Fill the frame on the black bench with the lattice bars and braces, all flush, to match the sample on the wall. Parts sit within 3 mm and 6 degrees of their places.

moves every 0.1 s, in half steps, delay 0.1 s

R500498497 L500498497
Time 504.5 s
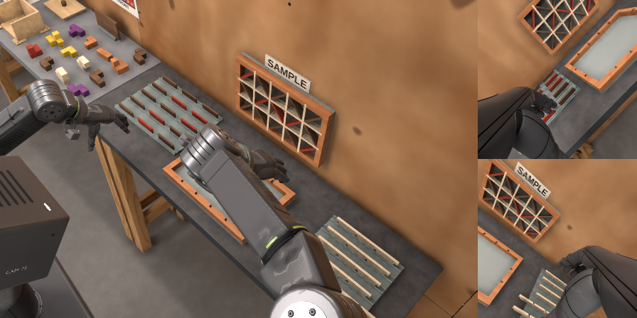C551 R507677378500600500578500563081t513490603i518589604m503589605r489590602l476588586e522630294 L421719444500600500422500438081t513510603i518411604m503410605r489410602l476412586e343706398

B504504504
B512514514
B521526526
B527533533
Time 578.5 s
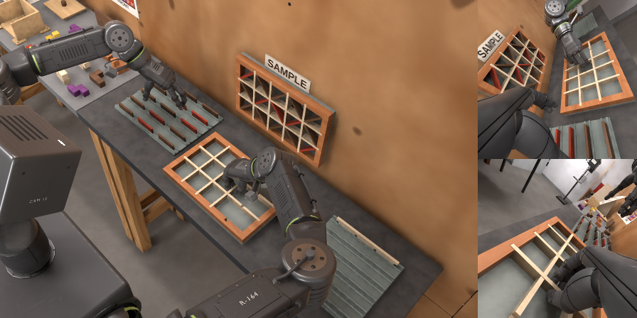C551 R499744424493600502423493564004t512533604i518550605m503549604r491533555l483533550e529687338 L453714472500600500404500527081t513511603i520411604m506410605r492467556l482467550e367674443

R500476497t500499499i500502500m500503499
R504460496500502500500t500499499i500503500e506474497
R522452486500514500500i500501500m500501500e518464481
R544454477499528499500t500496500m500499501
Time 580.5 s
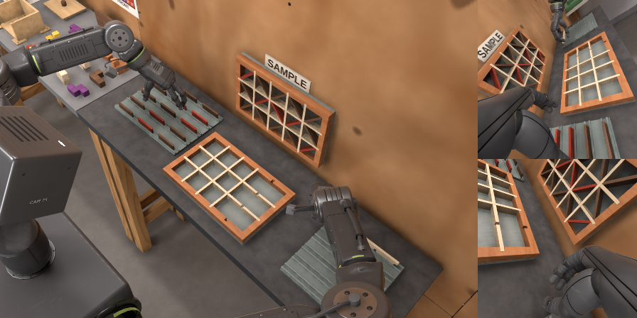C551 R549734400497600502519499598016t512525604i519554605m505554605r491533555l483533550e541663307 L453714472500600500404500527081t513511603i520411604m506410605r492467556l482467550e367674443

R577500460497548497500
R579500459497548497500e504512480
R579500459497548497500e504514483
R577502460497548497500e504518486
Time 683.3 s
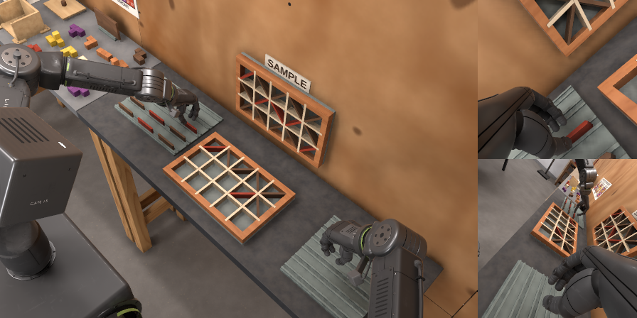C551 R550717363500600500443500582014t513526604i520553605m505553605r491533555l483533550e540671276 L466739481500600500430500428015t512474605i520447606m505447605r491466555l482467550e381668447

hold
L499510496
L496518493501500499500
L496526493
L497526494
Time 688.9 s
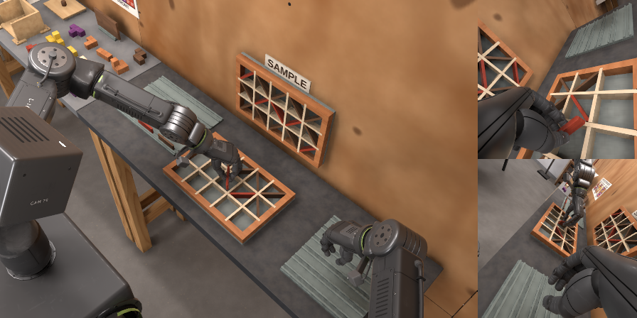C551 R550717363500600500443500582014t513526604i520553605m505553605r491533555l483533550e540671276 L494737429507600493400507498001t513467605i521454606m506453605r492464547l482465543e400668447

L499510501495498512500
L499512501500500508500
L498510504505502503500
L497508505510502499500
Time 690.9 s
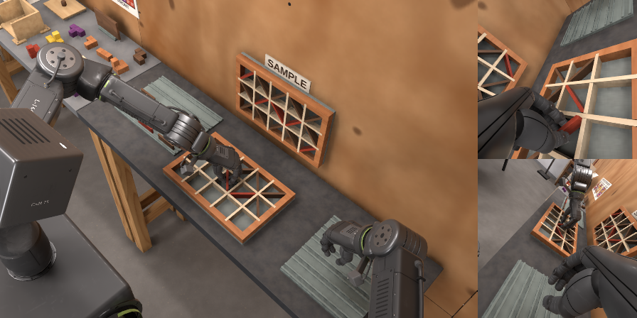C551 R550717363500600500443500582014t513526604i520553605m505553605r491533555l483533550e540671276 L494742430501600502400501495001t513467605i521454606m506453605r492464547l482465543e404667446

hold
hold
L497502500
hold
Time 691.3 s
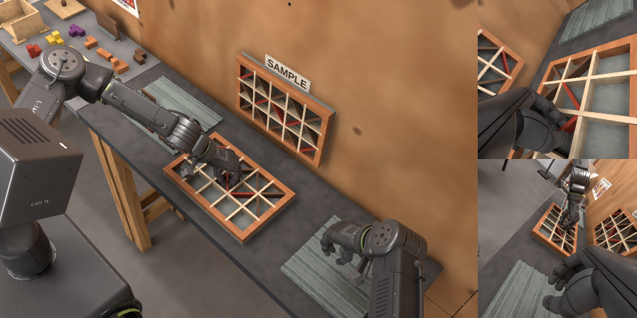C551 R550717363500600500443500582014t513526604i520553605m505553605r491533555l483533550e540671276 L494744429501600502400501495001t513467604i521454606m506453605r492464547l482465543e405669446

hold
L499498499
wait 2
L497500500
Lt502488496i498507497m499505498
Lt501495498i499503499m500502499
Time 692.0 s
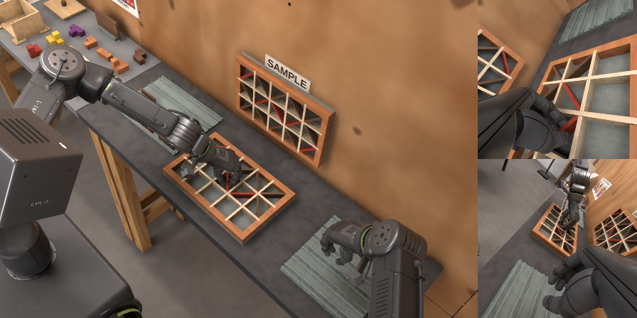C551 R550717363500600500443500582014t513526604i520553605m505553605r491533555l483533550e540671276 L494744430501600502400501495001t513467605i521454606m506453605r492464547l482465543e405669446

L499502499t500501500i500499500m500499500
L500502500t500501500i500499500
Lt500501500i500498500m500498500
Lt500502500i500498500m500497500
Lt500504500i500495500m500494501
Lt500505500i500495500m500491501r500500503l500501503
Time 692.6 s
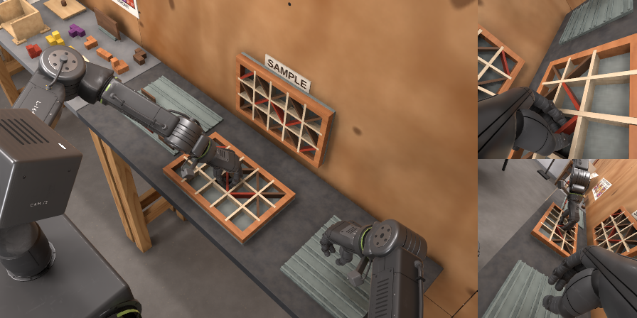C551 R550717363500600500443500582014t513526604i520553605m505553605r491533555l483533550e540671276 L494744429501600502400501495006t513470605i521451606m506453604r492464547l482465543e405669446

Lm500490502r500501503
Li500496500m500489502r500502506l500501505
Lm499489502r500501503
L503498500i500497500m499488502r499500503l501501503
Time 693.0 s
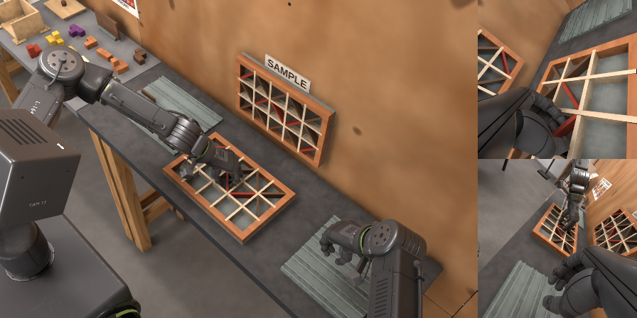C551 R549717363500600500443500582014t513526604i520553605m505553605r491533555l483533550e540671276 L494744429501600502400501495013t513475605i520448605m505450603r492466552l482467548e405669446

L501494501m499488503r500500502l500500501
L501480501i500497501m499487503r500500502l500500501
L501466504i500497501m499487503l500500501
L484454525500492500500i500499500m499488503
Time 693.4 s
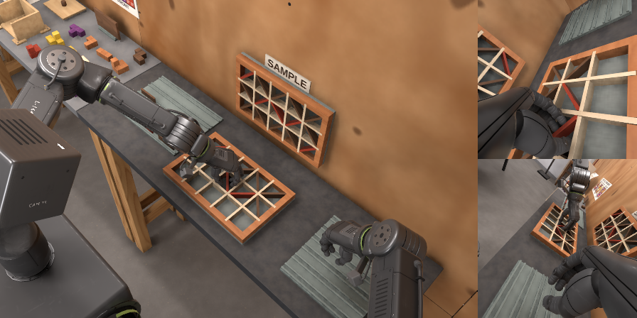C551 R550717363500600500443500582014t513526604i520553605m505553605r491533555l483533550e540671276 L494742429501600502400501495019t513475605i520445606m505441605r492465554l482467549e404668446

L460452549500482500500i500501500m500496502r500501501
L434460573500472500500m501504500e422482506
L416476589500466500500m501509499e409490504
L407488597499464501500i500501500m501509498e408496499
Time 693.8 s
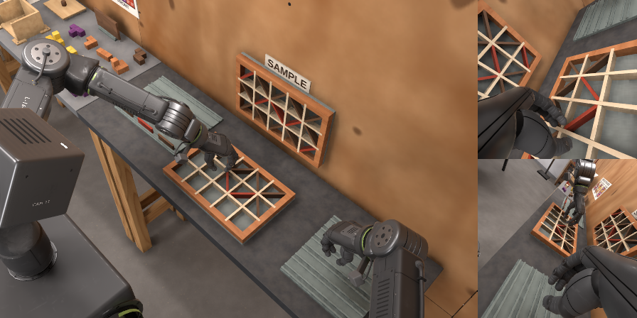C551 R550717363500600500443500582014t513526604i520553605m505553605r491533555l483533550e540671276 L488736437501600502401501485020t513475605i520446606m505440607r492466555l482467550e397665447

L405496601499462501500
L405498604499462501500
L405498604500462500500
L404498602500462500500
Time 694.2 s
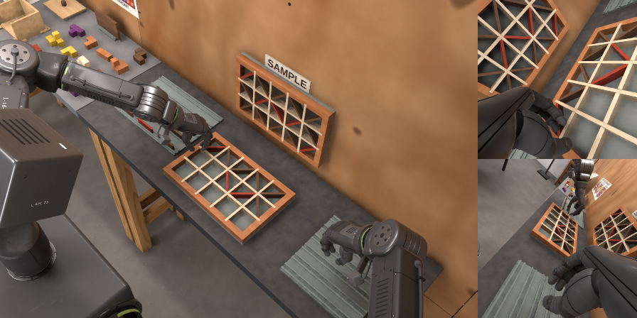C551 R550717363500600500443500582014t513526604i520553605m505553605r491533555l483533550e540671276 L473735454500600501406501465016t513475605i520447606m506446605r492466555l482467550e381666446

L404498602500462500500e426510483
L408500604499460501500
L411500604499462501500
L415504603500462500500
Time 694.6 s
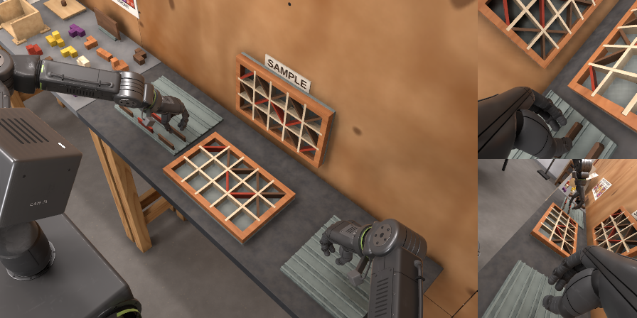C551 R550717363500600500443500582014t513526604i520553605m505553605r491533555l483533550e540671276 L455735473500600500418500443016t513475605i520447606m506447605r492466555l482467550e366668443

L420510596500464500500
L435518580501470501500
L453524558501480501500
L473520532501488501500
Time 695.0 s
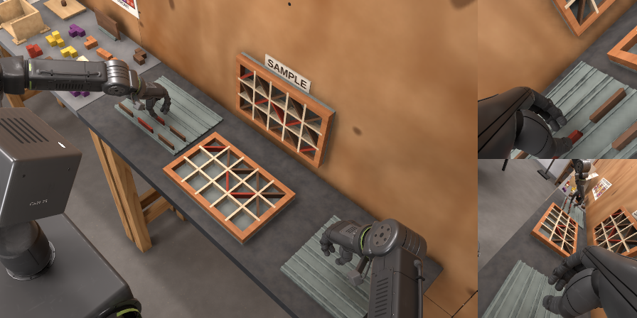C551 R550717363500600500443500582014t513526604i520553605m505553605r491533555l483533550e540671276 L445737486500600500428500431016t513475605i520447606m506447605r492466555l482467550e362670441

L486512515
hold
hold
hold
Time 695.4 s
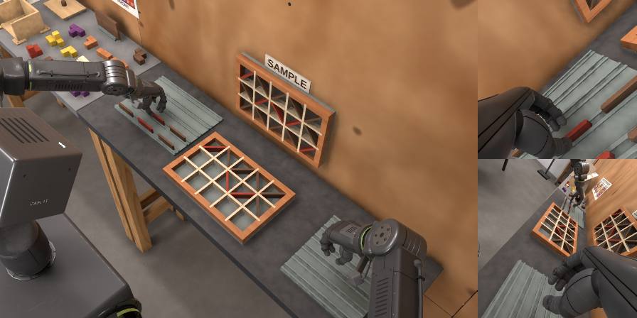C551 R550717363500600500443500582014t513526604i520553605m505553605r491533555l483533550e540671276 L442739489500600500430500428016t513475605i520447606m506447605r492466555l482467550e362671441

hold
hold
L500498497
L502498496
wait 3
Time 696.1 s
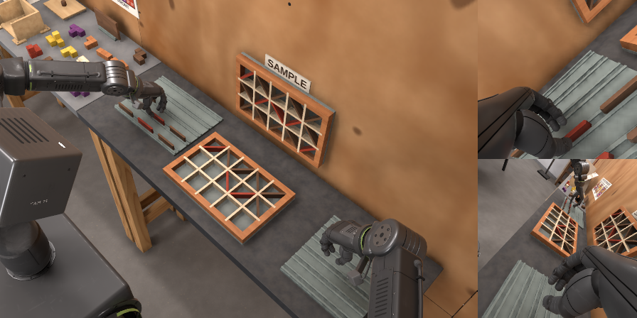C551 R550717363500600500443500582014t513526604i520553605m505553605r491533555l483533550e540671276 L443739488499600500430500428016t513475605i520447606m506447605r492466555l482467550e362671441

L500508497
L500518497
L500524497499500499500
L500524497
hold
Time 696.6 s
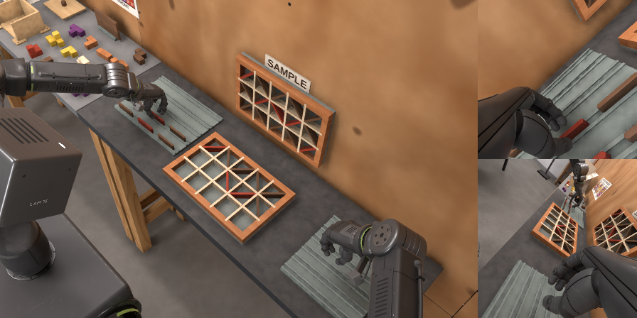C551 R550717363500600500443500582014t513526604i520553605m505553605r491533555l483533550e540671276 L443742488500600500431500428016t513475605i520447606m506447605r492466555l482467550e363672442

hold
hold
hold
Lt500494500i500506500m500505500
hold
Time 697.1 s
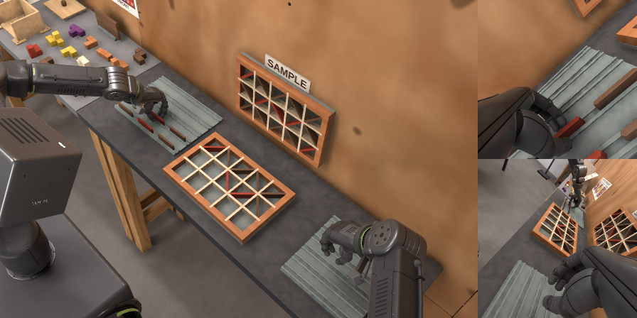C551 R550717363500600500443500582014t513526604i520553605m505553605r491533555l483533550e540671276 L443744488500600500430500428015t513475605i520447606m506447605r492466555l482467550e363672442

Lt500494500i500506500m500505500
Lt500494500i500506500m500505500
Lt500494500i500506500m500505500
Lt500499499i500501499m499506500
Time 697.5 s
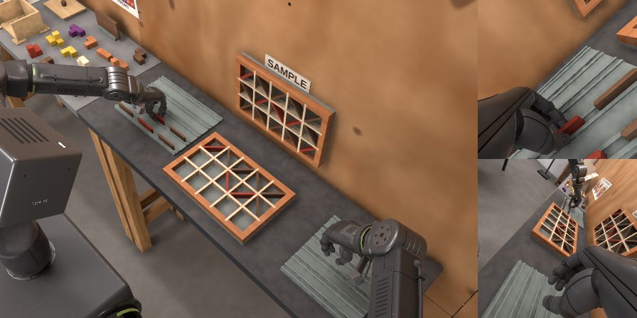C551 R550717363500600500443500582014t513526604i520553605m505553605r491533555l483533550e540671276 L443744488500600500430500428004t513469605i520453606m506452605r492466555l482467550e363672442

Lt500492497i499505498m499502499
Lt501486495i498506497m499503497r500500498l500500498
Lt502481493i498506497m500504496l501500498
Li499506497r500500497
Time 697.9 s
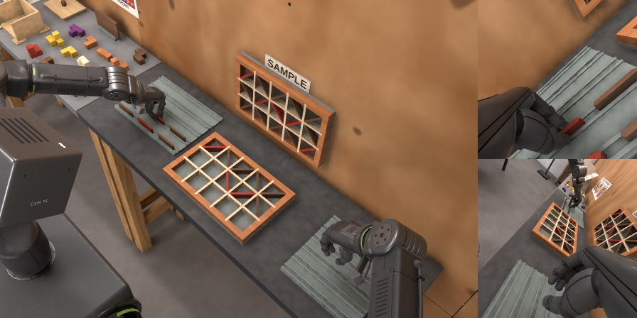C551 R550717363500600500443500582014t513526604i520553605m505553605r491533555l483533550e540671276 L443744488500600500430500428002t512470605i520456606m505455605r492466555l482467550e363672442

L497488497t502483494i499506497m500504498l501499498
L499472499i499506497r500500498
L508454488501496499500
L523440469501486499500i498506497r500500498l500500498
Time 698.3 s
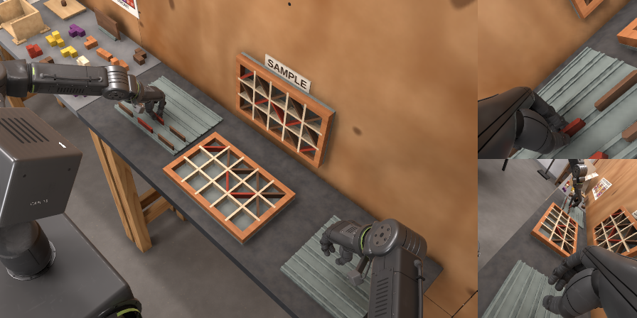C551 R550717363500600500443500582014t513526604i520553605m505553605r491533555l483533550e540671276 L443741488500600500431500428001t512469605i520457606m506454605r492466552l483466547e362672442

L546444443500474497500
L565458420502464496500t504483494i499504498m499506497r500500498l500500498
L579476405502458496500
L585488397502454496500t505483494i499504498r500499498l500499498
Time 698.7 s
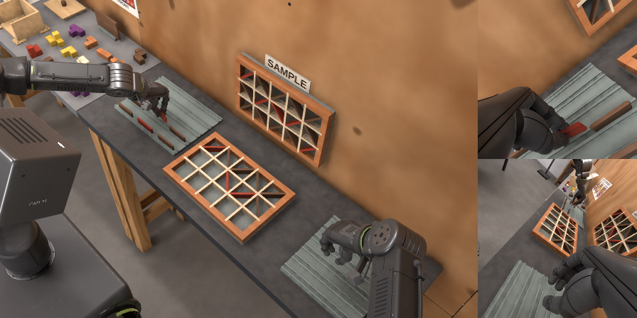C551 R550717363500600500443500582014t513526604i520553605m505553605r491533555l483533550e540671276 L449734481501600500439501421001t511469605i520457606m506453605r492466550l482466545e364670442

L589492396503452495500e612484526
L589494396503452495500e632480521
L589494396503452495500e648466512
L586498396503452495500t505483494i499504498r499499499e664454498
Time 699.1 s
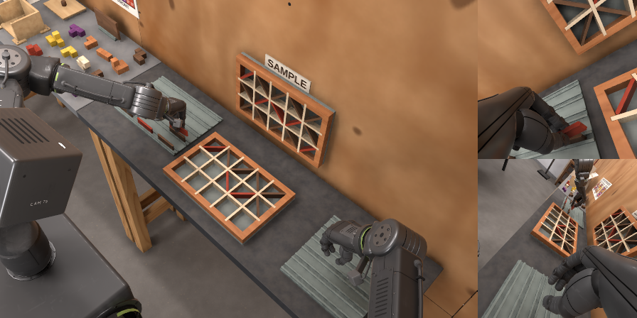C551 R550717363500600500443500582014t513526604i520553605m505553605r491533555l483533550e540671276 L463732465503600502462503408001t511469605i520457606m505453605r492466548l482465543e379668446

L582502397502452496500e671444481
L581508401502454496500e676434460
L570514413502460496500e660440448
L553524434502470496500e632458446
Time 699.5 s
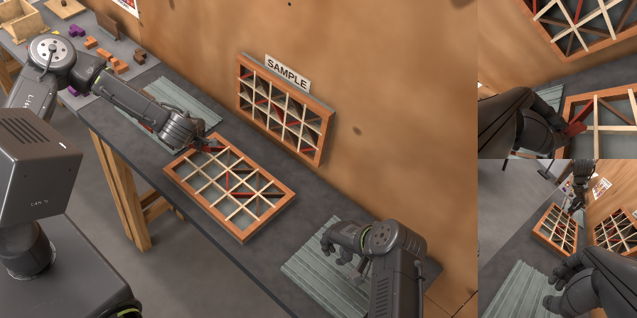C551 R550717363500600500443500582014t513526604i520553605m505553605r491533555l483533550e540671276 L479733447505600505491505401001t511469605i520457606m505454605r491465547l482465543e413657443

L532524455500480497500e587476459
L515516478
hold
L499502499
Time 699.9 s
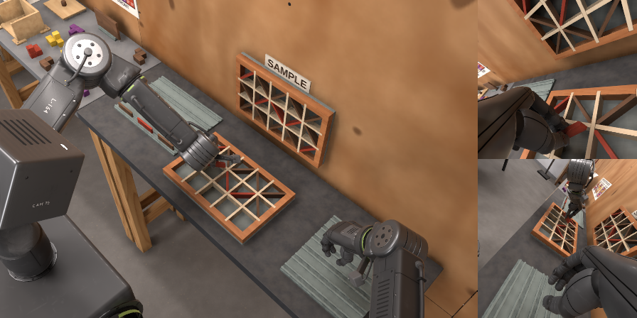C551 R550717363500600500443500582014t513526604i520553605m505553605r491533555l483533550e540671276 L486737440506600506502506400001t511469605i520457606m505454605r491465547l482465543e424654438

hold
hold
Lt506483493i498505497r500499499
hold
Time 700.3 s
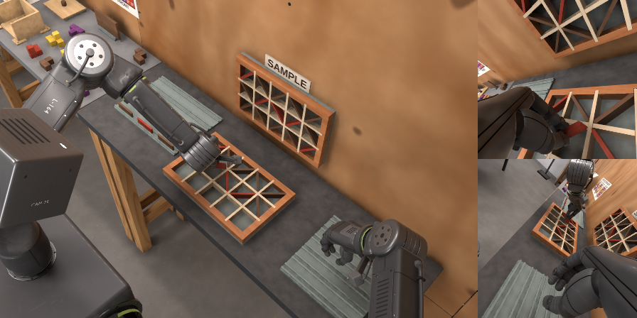C551 R550717363500600500443500582014t513526604i520553605m505553605r491533555l483533550e540671276 L486737440506600506502506400001t511469605i520457606m505454605r491465547l482465543e424654438

L496498501
L494498503
hold
hold
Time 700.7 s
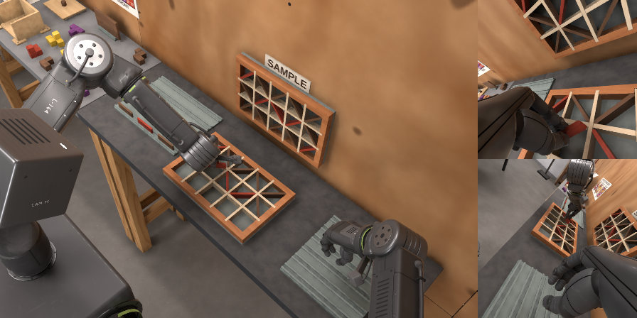C551 R550717363500600500443500582014t513526604i520553605m505553605r491533555l483533550e540671276 L485737440506600506502506400001t512469605i519457606m505454605r491464547l482465543e424654438

hold
hold
L497502500499492496500e509498495
L497506500495484491500e510488491
L497508500492478485500e513482488
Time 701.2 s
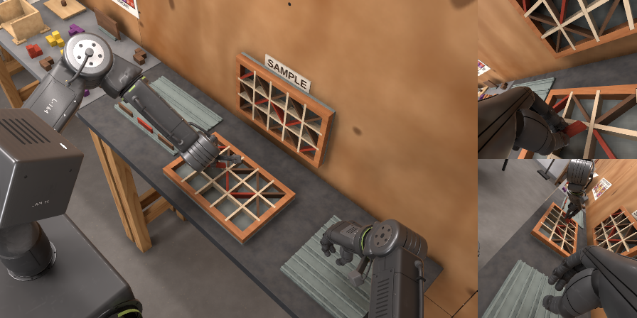C551 R550717363500600500443500582014t513526604i520553605m505553605r491533555l483533550e540671276 L485737440508600505505505400001t512469605i519457606m505454605r491464547l482465543e424653437

L499508499491478487500e511478488
L499508499493484490500e512488489
L496510498497492497500
L493508498500500503500
